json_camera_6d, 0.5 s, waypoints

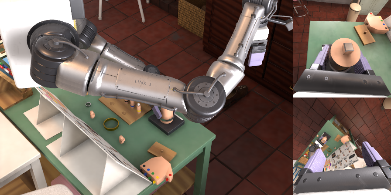R 302 -138 1275, 2 72 69, 14 69 -71, 94. L 82 60 1788, 42 89 -21, -88 34 -33, 62. Camera 1350, -2 -72 -69
{"right": {"position": [0.302, -0.138, 1.275], "rotation": [0.989, -0.111, 0.093, 0.144, 0.685, -0.714], "gripper": 0.094}, "left": {"position": [0.082, 0.060, 1.788], "rotation": [0.224, -0.320, -0.920, -0.881, 0.337, -0.331], "gripper": 0.062}}

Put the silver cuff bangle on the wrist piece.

{"right": {"position": [0.302, -0.138, 1.275], "rotation": [0.989, -0.113, 0.095, 0.147, 0.685, -0.713], "gripper": 0.094}, "left": {"position": [0.083, 0.073, 1.802], "rotation": [0.224, -0.313, -0.923, -0.884, 0.334, -0.328], "gripper": 0.080}}
